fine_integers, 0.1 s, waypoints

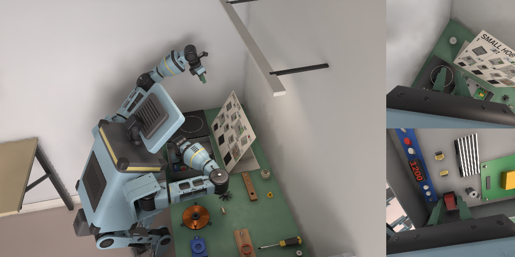R 351 -26 33, 0 0 -100, 94 -33 0, 31. L 663 270 353, 29 -1 -96, 0 -100 1, 22. Base. Camera -58 -1140 1454, 30 67 -68, 88 -47 -8
35052,-2638,3340,25630,18150,22,3084,66260,27003,35278,30939,34,4658,2205,0,0,0

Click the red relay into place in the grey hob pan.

35002,-2640,3592,25541,18250,12,3084,66268,27004,35253,30940,34,4654,2205,-9,20,1
